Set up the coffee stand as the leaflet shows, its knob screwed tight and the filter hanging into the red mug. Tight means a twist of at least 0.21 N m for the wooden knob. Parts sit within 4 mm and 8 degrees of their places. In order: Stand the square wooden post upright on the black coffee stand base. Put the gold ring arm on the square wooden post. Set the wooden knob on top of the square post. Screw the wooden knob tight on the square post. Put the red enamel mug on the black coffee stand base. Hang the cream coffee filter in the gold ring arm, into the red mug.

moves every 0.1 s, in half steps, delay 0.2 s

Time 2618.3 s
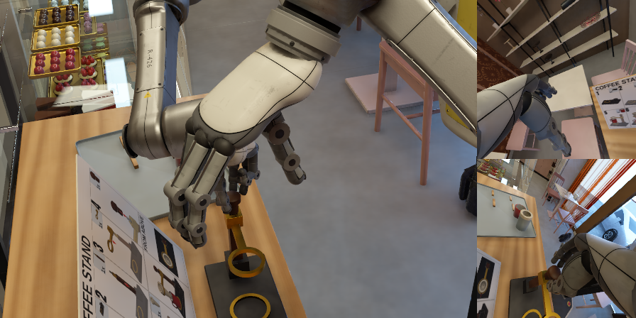C536 R483681471501600499522500598036t514525634i526577635m507577635r489543570e469597521 L491603374500600500583500556104t509510633i525388635m507387635r489387631e575600347

R502496499501388502500
R501496502501388502500
R501496502501388502500e507468517
R503498501499388503500
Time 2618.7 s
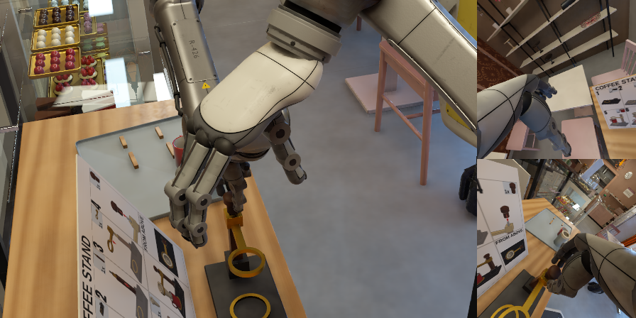C536 R483681471501600500444500583036t514525634i525577635m507577635r489544571e470591519 L491603374500600500583500556104t509510633i525388635m507387635r489387631e575600347

R502496499498388501500e510464554
R503498501500386500500
R503496501498388501500
R504498502498388501500e524478614
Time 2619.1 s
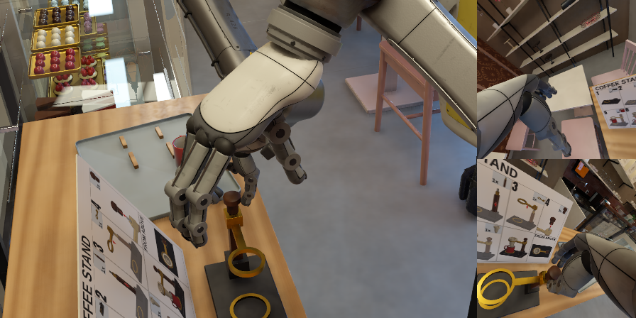C536 R483681471500600501401500517036t514525634i525577635m507577635r489544571e472584529 L491603374500600500583500556104t509510633i525388635m507387635r489387631e575600347

R504496502498404501500
R506496501498424501500
R504496499497452499500t501503500i500496500m500497500
R502496499497474499500t501504500i500495500m500496500
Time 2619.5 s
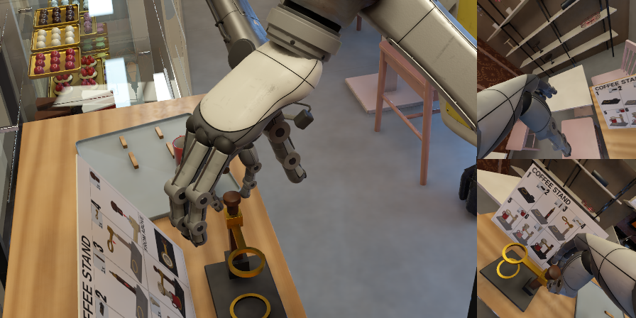C536 R483681471499600501413500450036t514525634i525577635m507577635r489544571e478580549 L491603375500600500583500556104t509510633i525388635m507387635r489387631e576600347

Ri500495500
R504498499499496498500t501504500i500495500m500496500
Rm500496500
Rt500498500m500496500
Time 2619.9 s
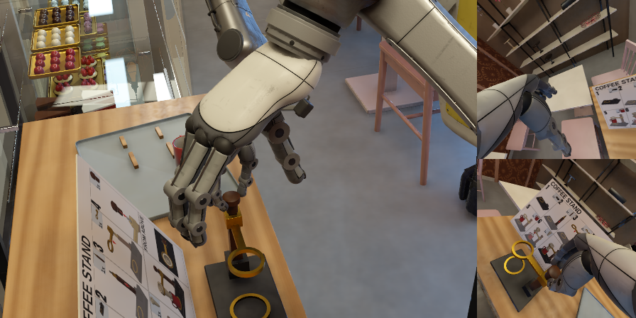C536 R483680471500600500420500440027t515529634i525571635m507573635r489544571e479580554 L491603374500600500583500556104t509510633i525388635m507387635r489387631e575600347

Rt500505499i500497499m500499500
Rt501513496i499494498m500497498r500500497
Rt502522494i499491497m500494497
Rt502520494m500493497r500500497
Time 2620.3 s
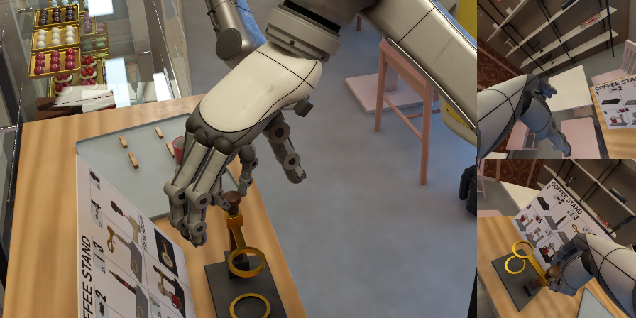C536 R483680471500600500420500440024t515530634i525569635m507570635r489544570e479580554 L491603374500600500583500556104t509510633i525388635m507387635r489387631e575600347

Rt502520494i499489497m499491497r500500497
R502498499500508500500t502521494i498488497m499490497r500500497
R502498499501528502500t502521494r500501497
R503498501501554502500t502520494m500492497r500501497e478506435
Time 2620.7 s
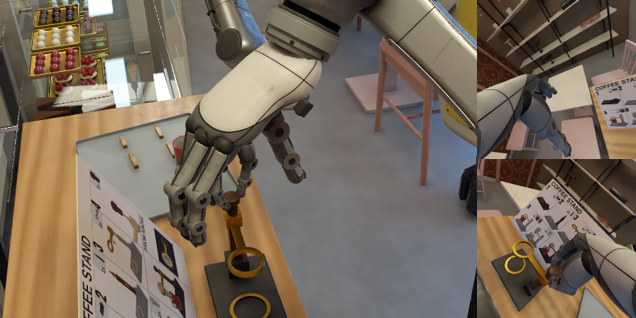C536 R483681471500600500419500442021t516532634i526569635m506570634r489544566e479580554 L491603375500600500583500556104t509510633i525388635m507387635r489387631e575600347

R503498498500582500500t501518494i498489496r500501497
R503498498500604500500t501516495i499491497m500494497r500501497e470518380
R503500498503612501500t501514496m500495498r500501497
R503500498503614501500t501514496i499492498r500501498
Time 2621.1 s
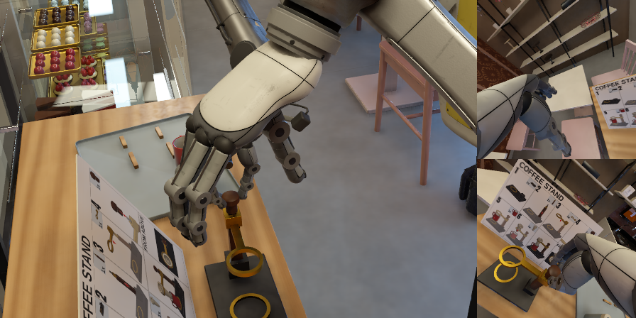C536 R483681471501600499400501492022t515531634i526569635m507569634r489545562e474582538 L491603374500600500583500556104t509510633i525388635m507387635r489387631e575600347

R503498501503614501500t501514496e490532413
R504498502503614501500t501514496
R504500502503614501500t501514496
R504500502503614501500t501513496
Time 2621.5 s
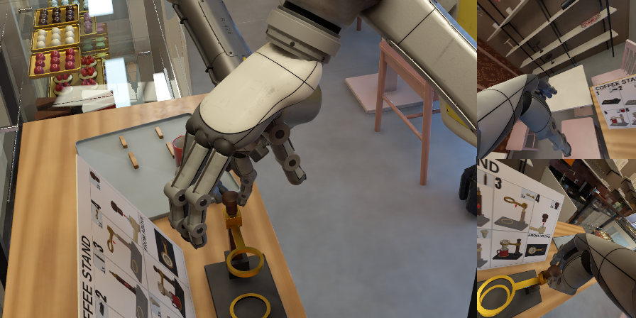C536 R483680471500600500426500567022t515531634i526569635m507570635r489546560e471588521 L491603374500600500583500556104t509510633i525388635m507387635r489387631e575600347

R503500501500614500500t500513497
R503500501500612500500t500513497e493532507
R502498503500612500500t500513497
R502500503499614498500t501513497i498493498
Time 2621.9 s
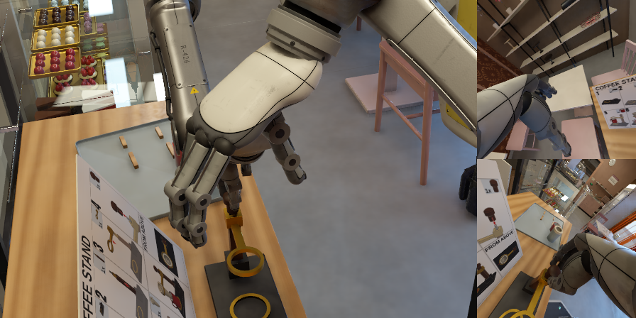C536 R483681471500600500499500600022t515531634i526569635m507570635r489546560e469596519 L491603374500600500583500556104t509510633i525388635m507387635r489387631e575600347

R503500501499614498500t501512497m500496499
R501500502499612498500t500512497e499520559
R503500501500612500500t500512497
R503500501498608501500t500511497i499494498
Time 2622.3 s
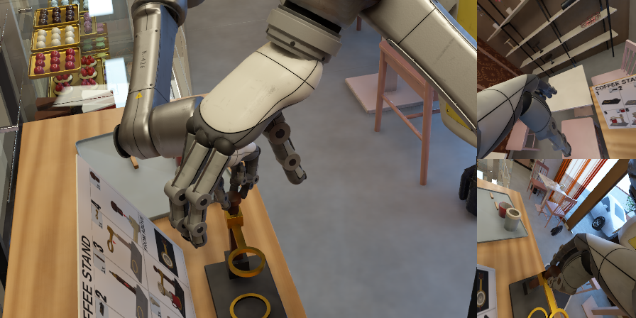C536 R483681471500600501572499570022t515531634i526569635m507570635r489546560e469601529 L491603374500600500583500556104t509510633i525388635m507387635r489387631e576600347

R503500501497588499500t500511497
R501500502497562499500t500507498i499496499m500498499
R503498501499534498500t500502500i500499500m500499500
R503500501499514498500t500499500i500501500m500501500
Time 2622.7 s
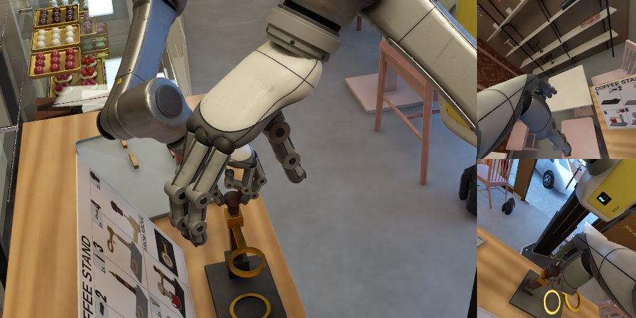C536 R483681471500600501599500514023t515531634i526569635m507570635r489546560e470602542 L491603375500600500583500556104t509510633i525388635m507387635r489387631e576600347

R503500498498502501500
R502500499498490501500t500499500i500501500m500501500
R503498501500470500500i500501500m500501500
R504498502500446500500t499497500i500504500m500504500e491498448
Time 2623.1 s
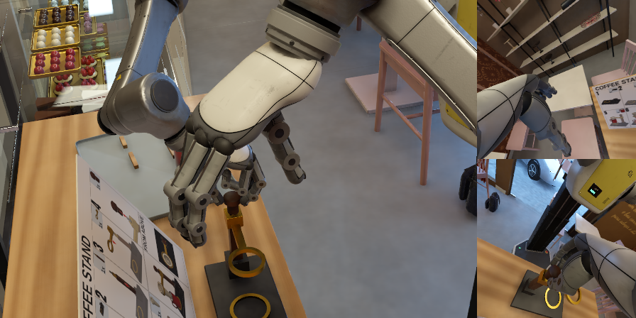C536 R483681471500600500599500510026t515529634i526571635m507571635r489546560e471603543 L491603374500600500583500556104t509510633i525388635m507387635r489387631e575600347

R504498499500418500500t499495500i500506500m500506500r500499504
R503498498500396500500r500497507
R503498498501388502500t500498500m500502500r501497507
R503496498501388502500r500499506e500478425
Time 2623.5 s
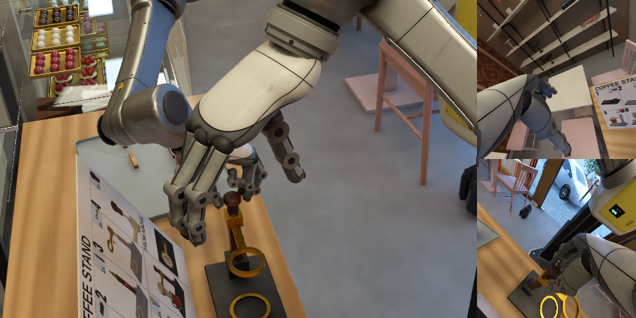C536 R483681471501600499580500560036t514525634i526576636m507577635r489545564e469602532 L491603374500600500583500556104t509510633i525388635m507387635r489387631e575600347

R503496501501388502500r500500504
R503496501502386503500
R503498501502386503500
R502498499501388502500r500500501
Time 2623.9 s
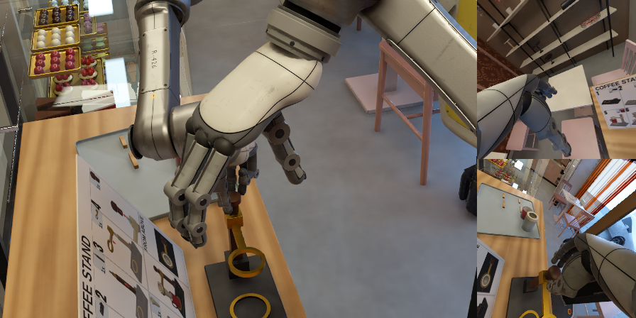C536 R483681471501600500511500599036t514524634i526577636m507577635r489543570e469597521 L491603374500600500583500556104t509510633i525388635m507387635r489387631e575600347

R502498499501388502500e506468494
R502496499501388502500
R503496501501388502500
R503496501498388501500e510464544
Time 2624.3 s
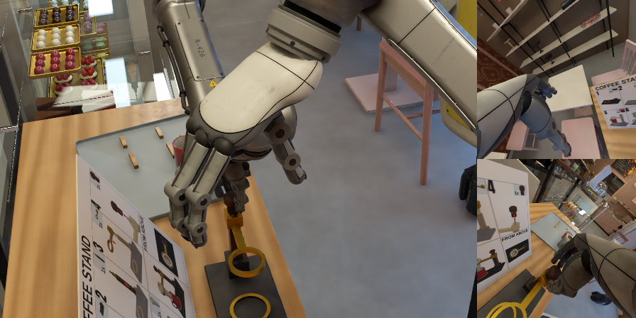C536 R483681471501600500436500577036t514524634i526577636m507577635r489543571e470591519 L491603374500600500583500556104t509510633i525388635m507387635r489387631e575600347

R503496501498388501500
R503496501498388501500
R504498502498388501500
R504498502498394501500e527478612
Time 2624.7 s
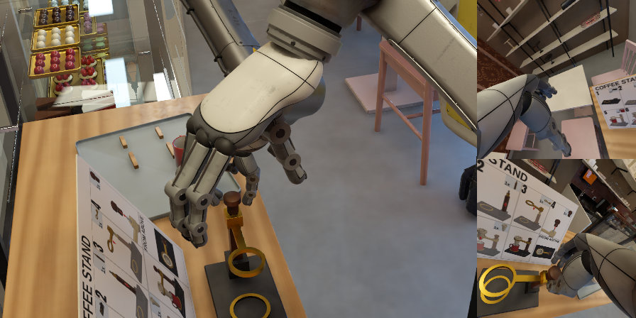C536 R483681471500600500400500507036t514524634i526577636m507577635r489543571e473584532 L491603374500600500583500556104t509510633i525388635m507387635r489387631e575600347

R502496503498412501500
R503494501498436501500t500503500i500497500m500498500
R503496501497464499500t501505500i500495500m500495500
R503498501497484499500t501505500i500495500
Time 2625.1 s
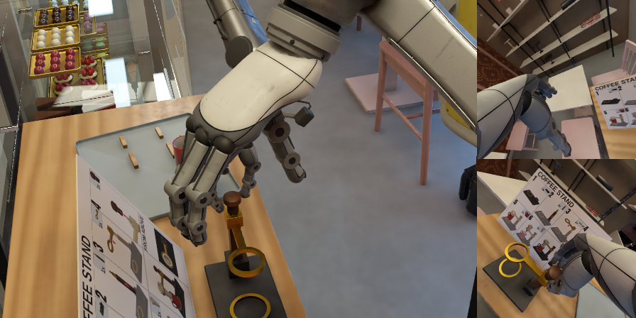C536 R483681471499600501416500447035t514525634i526576636m507576635r489543571e478581551 L491603375500600500583500556104t509510633i525388635m507387635r489387631e575600347

R503498501500494500500t501505500i500494500m500495500
R504498499500498500500t500501500i500499500m500499500
Rt500507498i499496499m500497499r500500499
Rt501516495i499493497m500494497r500500497
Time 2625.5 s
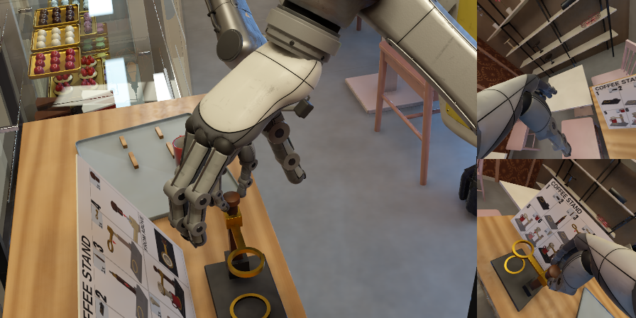C536 R483681471500600500420500440026t515529634i526571636m507571635r489543571e479581554 L491603374500600500583500556104t509510633i525388635m507387635r489387631e575600347

R503498501500506500500t502523493i498489497m500490496
R502498499500528500500t502522493i498489497r500500497
R502498499500554500500t502522493i498488497m499490496r500500497
R503498498500582500500t501520493r500500497e470512402
R503498498501604502500t501520494i499489497m499490497r500500497
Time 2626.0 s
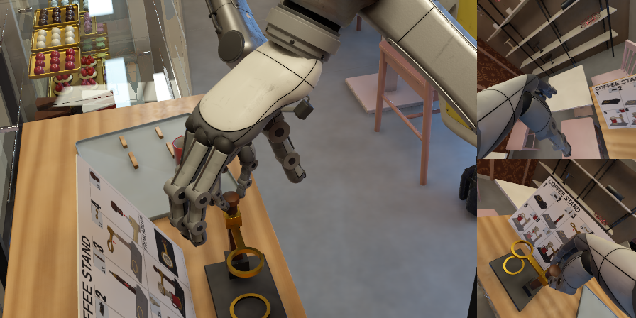C536 R483681471500600500413500451022t516532634i526570635m507570634r489543568e477582549 L491603375500600500583500556104t509510633i525388635m507387635r489387631e575600347

R503498498503612501500t501519494m500491497r500501497e475524377
R504498499503614501500t501518494i498490497m500492497r500501497
R504498502503614501500t501516495i498492497m500493497r500501497
R504498502503614501500t500515496i498492498m500494498e491536436
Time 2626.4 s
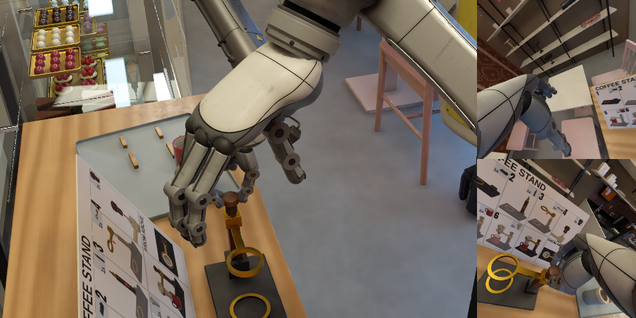C536 R483681471500600499401500512021t516532634i526569635m506570635r489544564e472585532 L491603374500600500583500556104t509510633i525388635m507387635r489387631e575600347

R504498502502614499500t500514496i499493498r500501498
R503498501500614500500t500514496e500512464
R503498501500614500500t500514496r500502499
R503498501500614500500t500513496m500495498
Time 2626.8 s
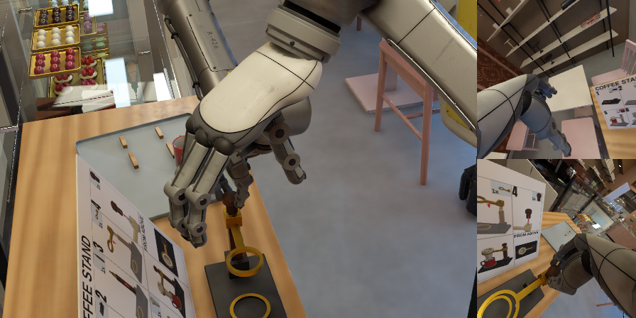C536 R483681471500600500450500587022t515532634i526569635m506570635r489545561e470592518 L491603374500600500583500556104t509510633i525388635m507387635r489387631e575600347

R504498502502614499500t500513496e492532520
R502498503499614498500t500513496
R501498502499612498500t500514496
R502498503499614498500t500514496m500494498
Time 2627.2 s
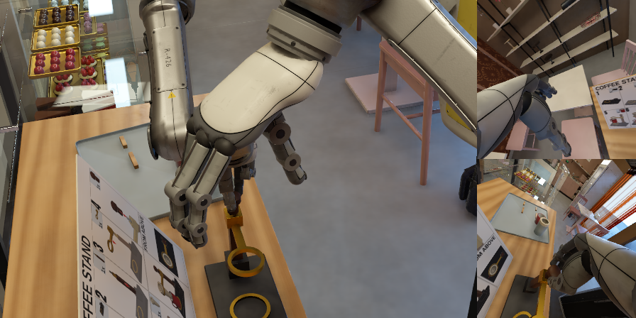C536 R483681471500600501529499596022t515531634i526569635m507570635r489547560e469597522 L491603374500600500583500556104t509510633i525388635m507387635r489387631e576599347

R503498501500614500500t500515496
R503498501498608501500t500515496
R503498501497588499500t500515496
R503498501497562499500t500510498i499495499m500496499
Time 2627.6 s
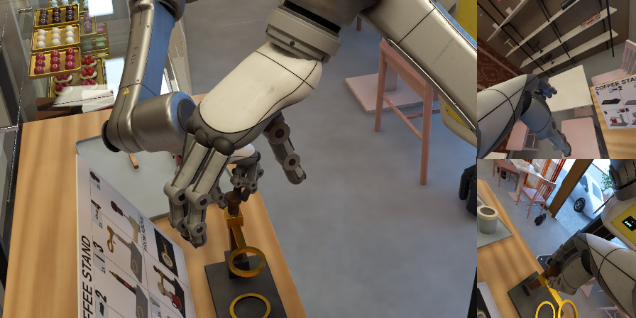C536 R483681471500600501589500545022t515532634i526569635m507570635r489547560e469601536 L491603374500600500583500556104t509510633i525388635m507387635r489387631e576600347

R503498501499534498500t500502500i500499500m500499500
R503498501499514498500t500499500i500501500m500501500
R503498498497502499500
R504498499498490501500t500499500i500501500m500501500
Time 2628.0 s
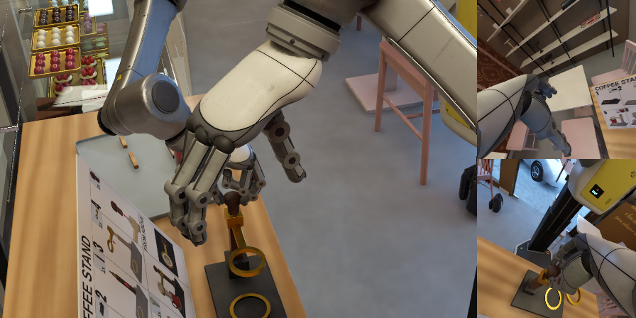C536 R483681471500600501600500509023t515531634i526570636m507570635r489547560e471601543 L491603375500600500583500556104t509510633i525388635m507387635r489387631e576600347

R503498501500470500500i500501500m500501500
R503498501500446500500t500497500i500504500m500504500
R503498501500418500500t499495500i500506500m500505500r500498504
R503498498501398502500r500497507e492492414
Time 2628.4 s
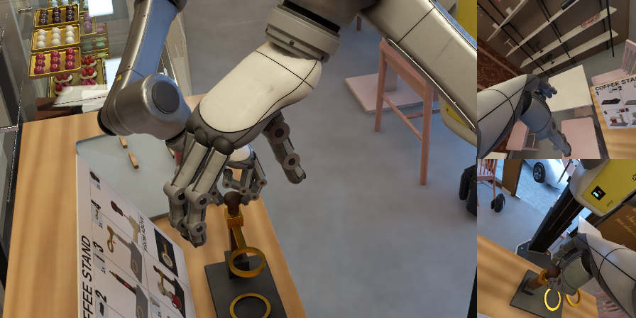C536 R483681471501600500598499522027t515529634i526571635m507572635r489547560e470602539 L491603375500600500583500556104t509510633i525388635m507387635r489387631e576600347

R503498498501388502500t500498500i499502500r500497507
R503496498501386502500r500499506
R503496501501388502500r500500504e504478437
R503498501502388503500r500500503
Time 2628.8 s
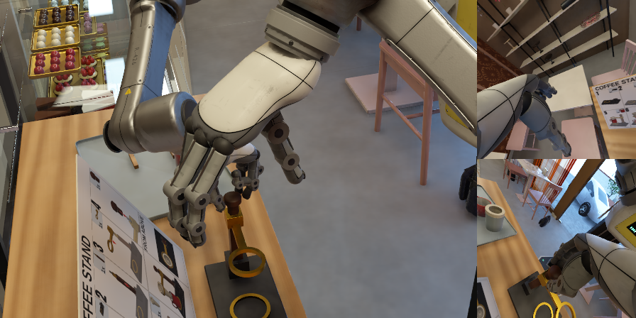C536 R483681471501600499566500575036t514525634i526576636m507577635r489544566e469600528 L491603374500600500583500556104t509510633i525388635m507387635r489387631e575600347

R503498501502388503500
R502498499501388502500
R502498499501388502500e508466490
R503498501501388502500
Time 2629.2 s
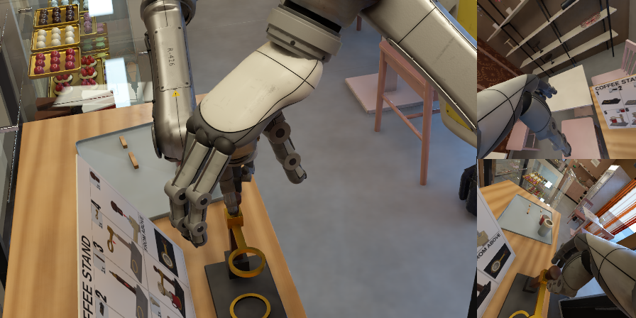C536 R483681471501600500481500598036t514525634i525576635m507577635r489543571e470594518 L491603374500600500583500556104t509510633i525388635m507387635r489387631e575600347

R503496501501388502500
R503496501501388502500
R501496502498388501500e512466564
R501498502498388501500
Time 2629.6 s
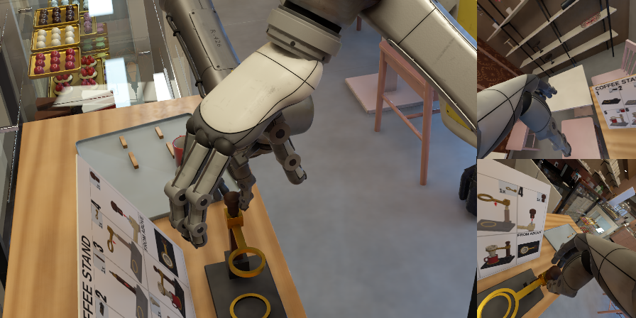C536 R483681471500600501416500554036t514525634i525576635m507577635r489543571e471587523 L491603374500600500583500556104t509510633i525388635m507387635r489387631e575600347

R504498502498386501500
R504496502498394501500
R504496502498414501500e527486597
R503496501497438499500t500503500i500497500m500498500
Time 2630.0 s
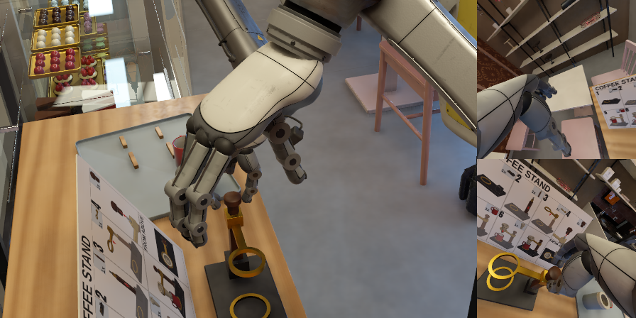C536 R483681471500600501401500486036t514525634i525576635m507577635r489543571e474582537 L491603374500600500583500556104t509510633i525388635m507387635r489387631e575600347

R502496499497464499500t501505500i500495500m500495500
R502498499499482498500t501505500i500495500
Rt501505500i500495500m500495500
Rt500501500i500499500m500499500
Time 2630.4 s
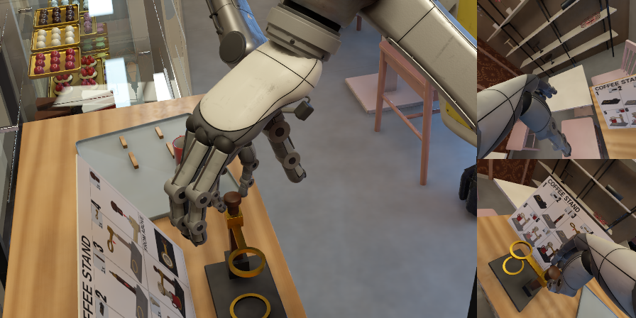C536 R482681471499600500419500441029t515528634i525573636m507574635r489543571e479580554 L491603375500600500583500556104t509510633i525388635m507387635r489387631e575600347

Rt501508498i500497499m500498499r500500499
Rt501517495i499493497m500494497r500500497
Rt502523492i499490496m500491496
Rt502521493r500500497
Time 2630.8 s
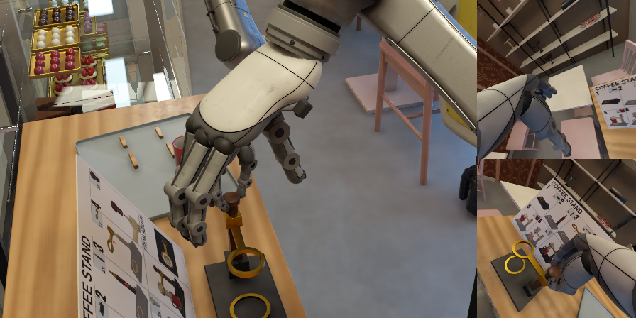C536 R483681471500600500420500440023t515531634i526570635m507570635r489543570e479580554 L491603374500600500583500556104t509510633i525388635m507387635r489387631e575600347

Rt502522493i498488497m499490497r500500497
Rt502521493r500500497
Rt502521493r500501497
Rt501521494i499489497m500491497r500501497
Rt501519494i499490497m500492497r500501497
